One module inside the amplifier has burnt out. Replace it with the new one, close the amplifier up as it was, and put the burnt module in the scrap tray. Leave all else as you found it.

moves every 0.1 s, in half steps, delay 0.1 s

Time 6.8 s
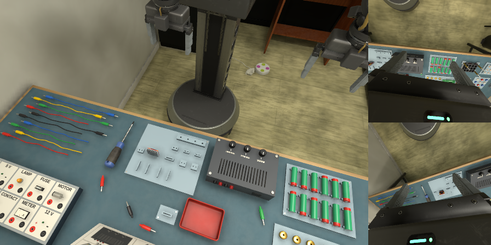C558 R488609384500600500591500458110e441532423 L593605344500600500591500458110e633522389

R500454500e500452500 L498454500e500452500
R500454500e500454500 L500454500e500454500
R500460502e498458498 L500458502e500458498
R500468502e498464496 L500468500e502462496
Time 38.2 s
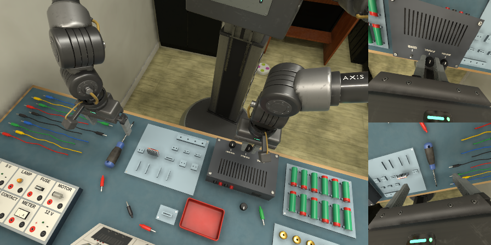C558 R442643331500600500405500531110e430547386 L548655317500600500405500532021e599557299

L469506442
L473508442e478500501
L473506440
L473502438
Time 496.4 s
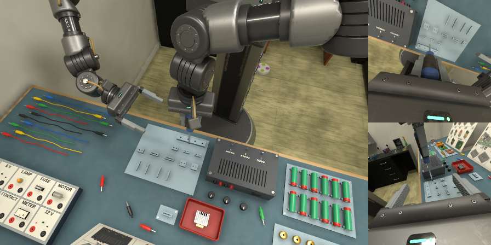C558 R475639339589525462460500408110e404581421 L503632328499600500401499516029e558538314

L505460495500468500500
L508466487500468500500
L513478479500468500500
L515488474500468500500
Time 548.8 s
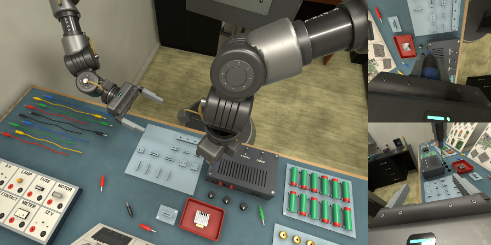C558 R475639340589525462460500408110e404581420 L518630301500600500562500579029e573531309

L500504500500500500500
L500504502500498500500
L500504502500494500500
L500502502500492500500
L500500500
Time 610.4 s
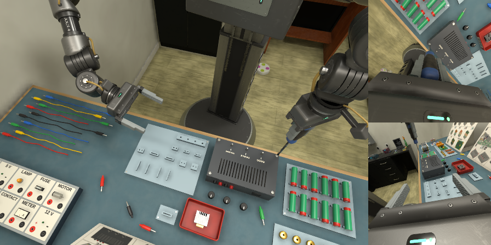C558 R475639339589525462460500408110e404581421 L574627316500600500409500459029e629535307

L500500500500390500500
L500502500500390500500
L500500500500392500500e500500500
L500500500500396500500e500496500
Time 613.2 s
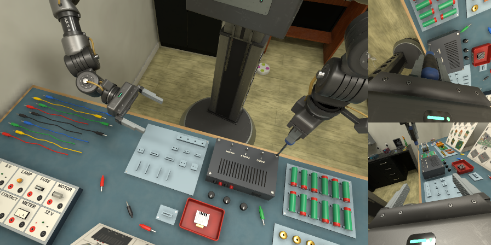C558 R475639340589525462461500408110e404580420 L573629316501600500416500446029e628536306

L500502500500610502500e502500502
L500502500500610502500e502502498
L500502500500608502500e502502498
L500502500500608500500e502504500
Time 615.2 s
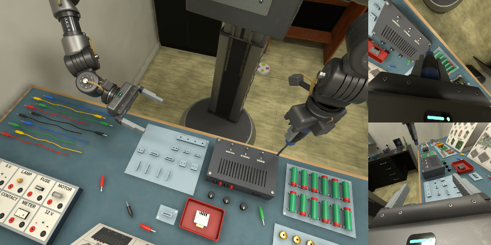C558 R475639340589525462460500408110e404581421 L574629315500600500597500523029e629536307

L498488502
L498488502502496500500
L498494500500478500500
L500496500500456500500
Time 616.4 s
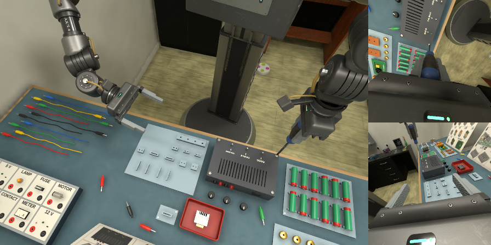C558 R475639340589525462460500408110e404581420 L573627315500600500513500599029e629535307

L498498502500392500500e494492501
L498498502500394500500e496494502
L500500500500392500500e498498500
L502502500500392500500e498500500
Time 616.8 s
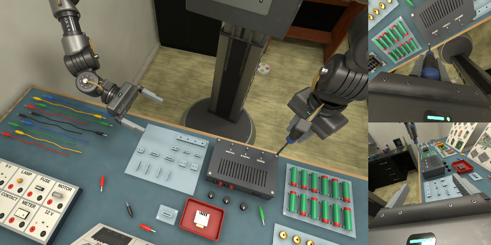C558 R475639340589525462460500408110e404580420 L573627316500600500443500582029e629535307

L502500500500392500500e498500500
L500500500500392500500e498500500
L500498500500392500500e498500502
L500498500500392500500e498498502
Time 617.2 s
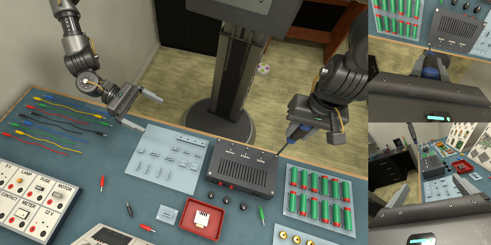C558 R475639340589525462460500408110e404580420 L573627316500600500403500522029e629535307

L500498502500392500500e498498502
L500498502500390500500e498498500
L500500500500390500500e498500500
L500500500500392500500e498500500
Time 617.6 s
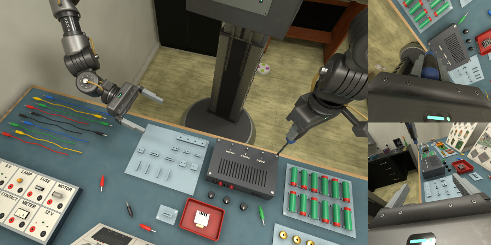C558 R475639340589525462460500408110e404581420 L573627316500600500413500450029e629534307

L500500500502392500500e498500500
L500498502502392500500e500498500
L500498502500392500500e498498500
L500500502500396500500e498500502
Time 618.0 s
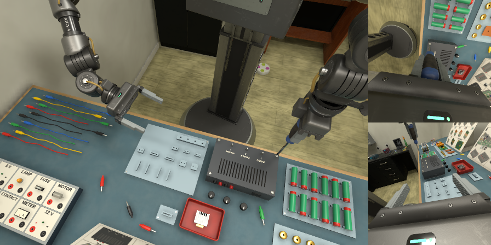C558 R475639340589525462460500408110e404580420 L573627316500600500470500405029e629534307

L500500500500414500500e500500502
L502500500500436500500e502500500
L502498500500462500500
hold
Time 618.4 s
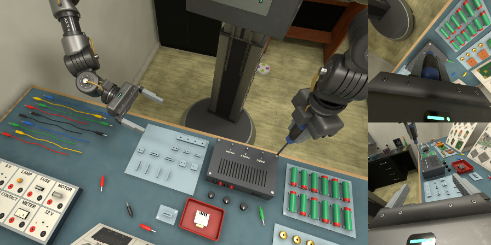C558 R475639340589525462460500408110e404581421 L573627316500600500523500403029e629534307

L500500500
hold
hold
L500504502
L500508502
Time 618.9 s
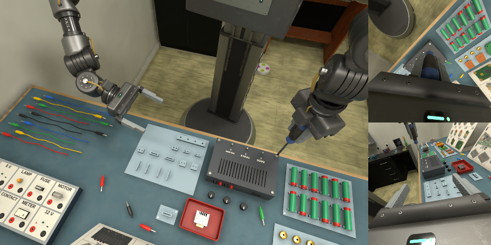C558 R475639340589525462460500408110e404581420 L573627316500600500526500404029e629534307

L500512502
L500510500
L500506500
L500504502502502500500
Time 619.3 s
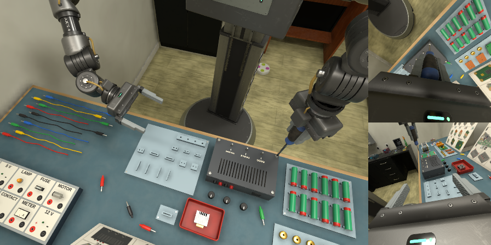C558 R475639340589525462460500408110e404581420 L573629316500600499526499404029e628535307

L500504502502520500500
L502504502502544500500
L502504502502572500500
L502502500502594500500e504502502
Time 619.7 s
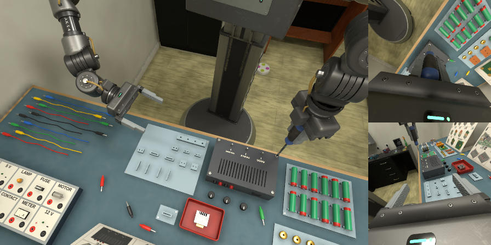C558 R475639340589525462460500408110e404581420 L573629316500600499508499400029e628536307

L502502500502606500500e502500502
L500502500502608500500e502500500
L500502500500610500500e500502498
L500502500500610500500e500502500
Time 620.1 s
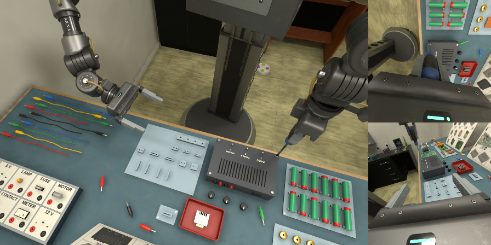C558 R475639340589525462460500408110e404581421 L574629316500600500449500414029e629536307

L500502500500610500500e500502500
L500502500500608500500e500502500
L500502500500608500500e500502500
L500502500500610500500e502502500
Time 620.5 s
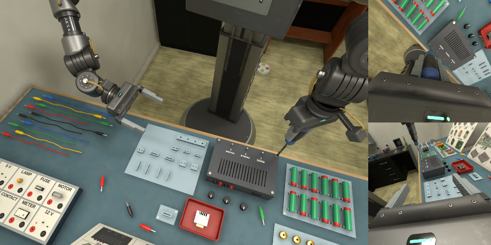C558 R475639340589525462460500408110e404581420 L574629316500600500402500480029e628536307

L500502500502610500500e502502500
L500502500502610500500e502502498
L500502500500608500500e500504498
L500502502500608500500e502504500
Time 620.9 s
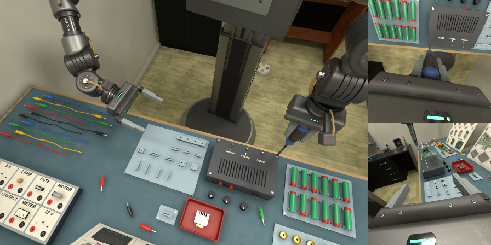C558 R475639340589525462460500408110e404581421 L574629315500600500415500552029e628536307

L500502502500608500500e502504500
L500502500502608500500e502502500
L500502500502610500500e502502498
L498502500502610500500e502502498
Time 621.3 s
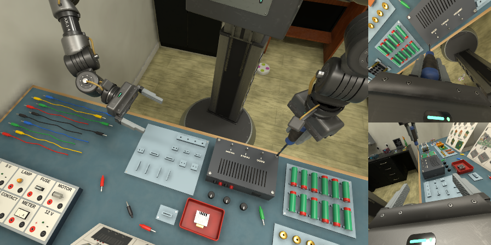C558 R475639340589525462460500408110e404581421 L573629316500600500472500596029e628536307

L500502500502610500500e502504500
L500502500502610500500e504504500
L500502502502608502500e506504501
L500502502500608502500e502502498
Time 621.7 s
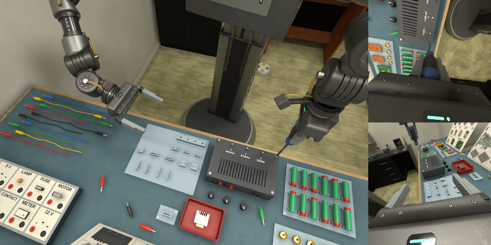C558 R475639340589525462460500408110e404581421 L573629315501600500544500590029e628536307

L502502502500610500500e502502498
L500502500502606500500e502504500
L500502500502588500500e502504500
L500502500502566500500e500502500
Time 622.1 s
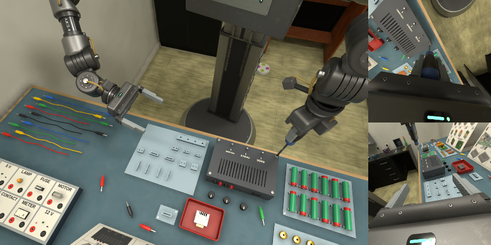C558 R475639340589525462460500408110e404581420 L573629316500600500592500538029e629536307

L500498500500536500500
L500492500502514500500
L500488502
L500488502500496500500
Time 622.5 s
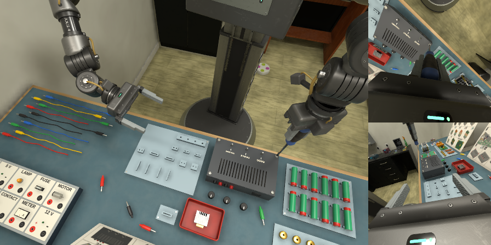C558 R475639340589525462460500408110e404581420 L573628316500600500599500516029e629536307

L502492502500480500500
L500496500500458500500
L500500500500428500500
L500500500500406500500e498496500
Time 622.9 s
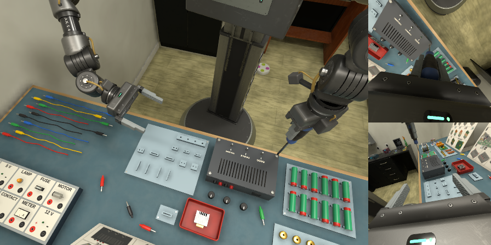C558 R475639340589525462460500408110e404581420 L573627316500600500594500535029e629535307

L500500500500396500500e498494502
L500498500500394500500e498496502
L500500500500392500500e500500502
L500498500500390500500
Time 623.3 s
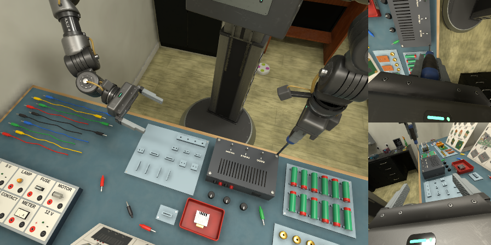C558 R475639340589525462460500408110e404581420 L574627316500600500549500587029e629535307

L500500500500392500500
L500500500500392500500
L500500500498390500500e496496500
L500500500500392500500e496494502
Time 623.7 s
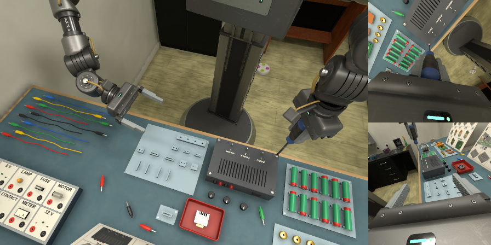C558 R475639340589525462460500408110e404581420 L574627316500600500477500597029e630536307

L500498502500392500500e496494502
L500498500500392500500e498500500
L500498500500392500500e498500500
L500500500500392500500e498500500
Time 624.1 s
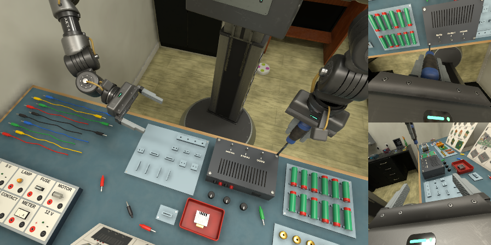C558 R475639340589525462460500408110e404580420 L574627316500600500422500563029e629535307

L500500500500392500500e498498502
L500498500500392500500e498498502
L498498502500392500500e498498500
L498498502500392500500e498498500
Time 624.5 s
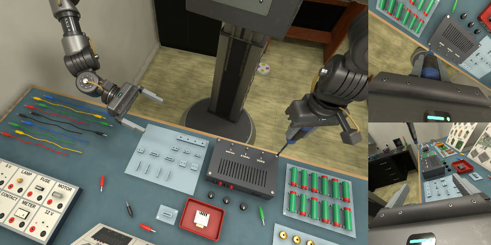C558 R475639340589525462460500408110e404581420 L573627315500600500401500486029e629535307

L500500502500390500500e498498500
L500500500500392500500e500498500
L500500500500390500500
L500500500500392500500
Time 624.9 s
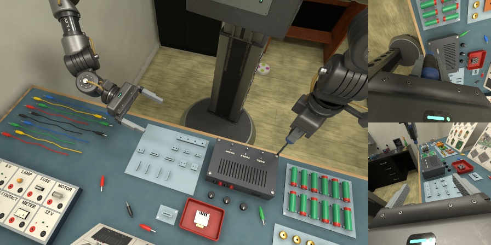C558 R475639340589525462460500408110e404581420 L573627316500600500437500423029e629534307

L502500502502392500500e502498500
L502500500502396500500e502496502
L500498500500412500500
L500500500500434500500
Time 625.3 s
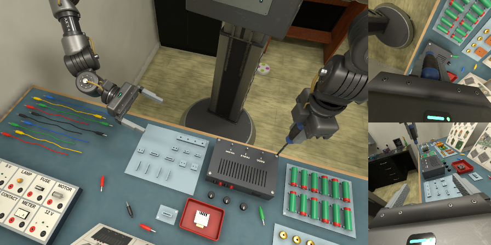C558 R475639340589525462460500408110e404580420 L573627316500600500504500400029e629534307

L500498500500464500500
L500500500500486500500
hold
hold
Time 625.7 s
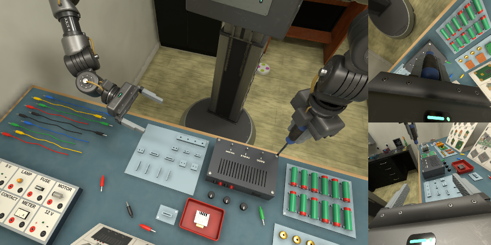C558 R475639340589525462460500408110e404581421 L573627316500600500526500404029e629534307

L500498502500500500500
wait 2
L500504500
L500508500
L500510500
L500510500
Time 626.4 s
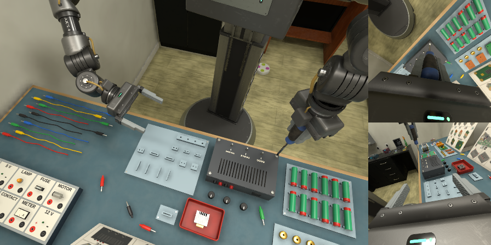C558 R475639340589525462460500408110e404581421 L573628316500600500526500404029e628535307

hold
L500506502500504500500
L500504502500520500500
L500504502502542500500
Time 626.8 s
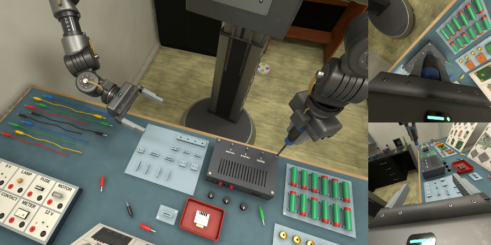C558 R475639340589525462460500408110e404581420 L573629316500600500526499403029e628535307

L500504500502572500500e504502500
L500504500502594500500e504502500
L502504500502606502500e504502500
L502504500502610500500e504502498
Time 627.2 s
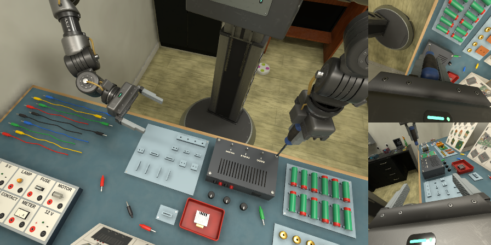C558 R475639340589525462460500408110e404581421 L573629316501600500484500401029e628535307

L500504500502612500500e502502500
L500504500500610500500e502504500
L500504500500608500500e504504498
L502502500500610502500e504504498
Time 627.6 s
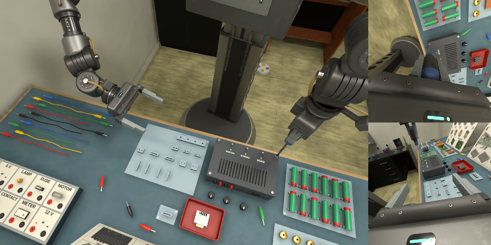C558 R475639340589525462460500408110e404581421 L573629316501600500421500438029e628535307

L502502500500610502500e504504500
L500502500500610500500e504504500
L500504500500608500500e500504500
L500504500500608500500e500502500
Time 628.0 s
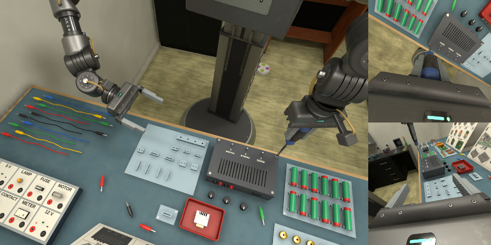C558 R475639340589525462461500408110e404581420 L574629316500600500400500508029e628536307

L500504500500608500500e500502498
L500504500502608500500e502504500
L500504500502608500500e502504500
L500502500502608500500e502504500
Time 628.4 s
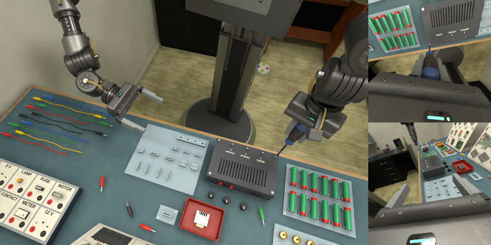C558 R475639340589525462460500408110e404581420 L574629316500600499432501574029e628536307

L500502500500610500500e502504498
L500504500502608500500e502504498
L500502500502608500500e502504500
L500502500502608500500e502502500
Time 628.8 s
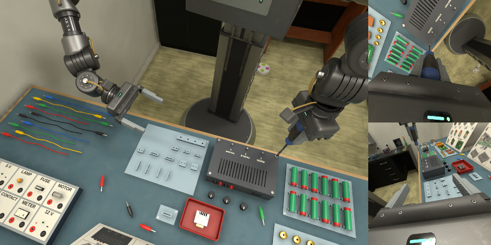C558 R475639340589525462460500408110e404581421 L573629316500600500500500600029e628536307

L500504502502608502500e502502500
L500504502500608502500
L498504502500608500500
L498504500502606500500
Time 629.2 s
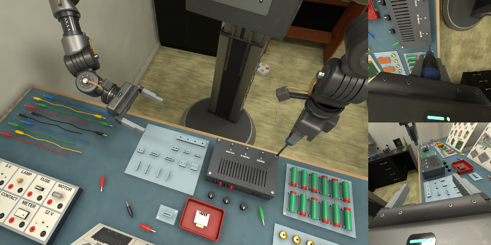C558 R475639340589525462460500408110e404580420 L574629316500600499567500574029e628536307

L498504500502588500500
L500502500502566502500e506502501
L500498500502536502500e504496502
L500494500502514502500
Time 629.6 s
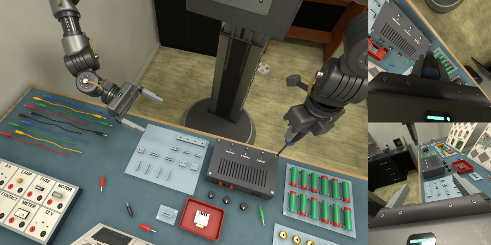C558 R475639340589525462460500408110e404581420 L573629316501600499597500522029e628537306

L500490500
L500488502500496500500
L502492502500480500500
L502496502500458500500
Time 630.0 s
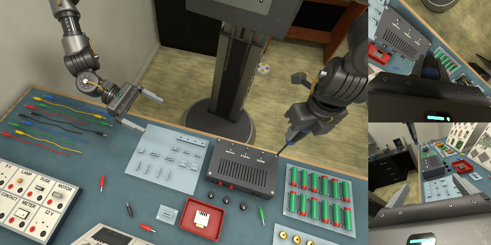C558 R475639339589525462460500408110e404580420 L573628315500600500599500517029e629536307

L502498500500428500500
L500500500500406498500e496496502
L498500500500394500500e496494502
L498498502500392500500e498496502
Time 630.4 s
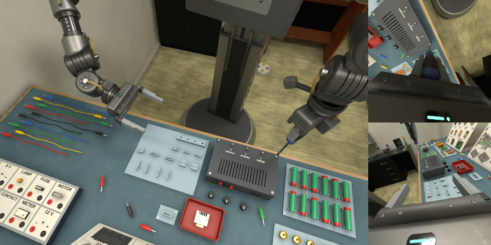C558 R475639340589525462460500408110e404581420 L574628316500600500582500557029e629536307

L500496502500392500500e500498500
L502500500500392500500
L500500500500390500500
L500500500500392500500e498498500
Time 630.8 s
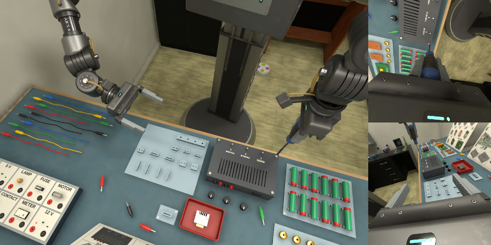C558 R475639340589525462460500408110e404580420 L573627316500600500523500597029e629535307

L500500500500390500500e498494502
L500498500500392500500e498494502
L500498500500392500500e500498502
L500498500500392500500e500498502
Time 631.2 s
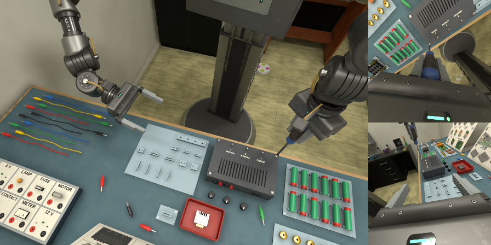C558 R475639340589525462460500408110e404581420 L574628316500600500451500587029e629535307

L500500500500392500500e498500500
L500498500500392500500e498498500
L500498500500390500500e496498500
L500500502500392500500e496500500
